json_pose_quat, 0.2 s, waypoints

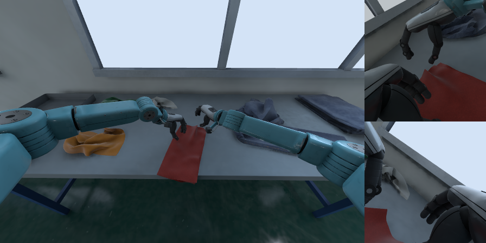R 696 -92 63, 39 28 -88, 84 27 46, 47, tips 15 16 124, 21 78 125, 4 78 125. L 604 10 46, -12 -23 -96, -84 55 -2, 38, tips 15 -21 124, 21 -73 125, 4 -75 125. Base. Head 0 40. Camera 198 0 466, 77 0 -64, 0 -100 0
{"right": {"position": [0.696, -0.092, 0.063], "rotation": [0.082, 0.554, 0.794, 0.235], "gripper": 0.047, "thumb": [0.015, 0.016, 0.124], "index": [0.021, 0.078, 0.125], "middle": [0.004, 0.078, 0.125]}, "left": {"position": [0.604, 0.010, 0.046], "rotation": [0.111, 0.471, -0.872, 0.074], "gripper": 0.038, "thumb": [0.015, -0.021, 0.124], "index": [0.021, -0.073, 0.125], "middle": [0.004, -0.075, 0.125]}, "base": [0.000, 0.000, 0.000], "head": [0.000, 0.699]}

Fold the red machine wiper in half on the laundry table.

{"right": {"position": [0.696, -0.089, 0.060], "rotation": [0.054, 0.530, 0.807, 0.255], "thumb": [0.015, 0.015, 0.124]}, "left": {"position": [0.653, 0.000, 0.044], "rotation": [0.104, 0.518, -0.844, 0.092], "gripper": 0.032, "thumb": [0.016, -0.028, 0.123], "index": [0.021, -0.069, 0.125], "middle": [0.004, -0.073, 0.125]}}
